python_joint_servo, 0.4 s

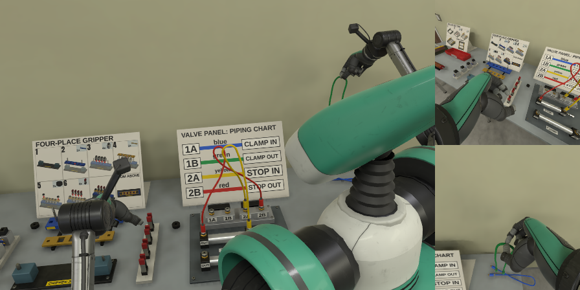R joints 88 68 -40 63 65 -81 44, 555 -585 1296, 40 35 -85, 66 -75 0, 0, tips 18 35 107, 19 52 109, 7 44 66, -10 42 59, -21 41 53. L joints -5 60 40 132 84 -80 55, 397 292 1192, 16 -62 -77, -97 -25 0, 14, tips 15 -26 124, 15 -67 125, 6 -43 74, -10 -40 66, -22 -40 59. Torso joints 325. Base. Camera -236 436 1673, 76 -46 -45, -54 -84 -6
right.servo_j([1.537, 1.194, -0.693, 1.101, 1.130, -1.419, 0.776])
right.gripper.move(0.000)
right.move_thumb(0.018, 0.035, 0.107)
right.move_index(0.019, 0.052, 0.109)
right.move_middle(0.007, 0.044, 0.066)
right.move_ring(-0.010, 0.042, 0.059)
right.move_little(-0.021, 0.041, 0.053)
left.servo_j([-0.084, 1.046, 0.702, 2.308, 1.460, -1.392, 0.969])
left.gripper.move(0.014)
left.move_thumb(0.015, -0.026, 0.124)
left.move_index(0.015, -0.067, 0.125)
left.move_middle(0.006, -0.043, 0.074)
left.move_ring(-0.010, -0.040, 0.066)
left.move_little(-0.022, -0.040, 0.059)
torso.move(0.325)
base.move(0.000, 0.000, 0.000)

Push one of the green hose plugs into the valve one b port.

right.move_thumb(0.018, 0.040, 0.105)
right.move_index(0.020, 0.047, 0.106)
right.move_ring(-0.010, 0.042, 0.058)
left.move_thumb(0.016, -0.027, 0.124)
left.move_middle(0.006, -0.043, 0.073)
left.move_ring(-0.010, -0.041, 0.065)
left.move_little(-0.021, -0.039, 0.059)
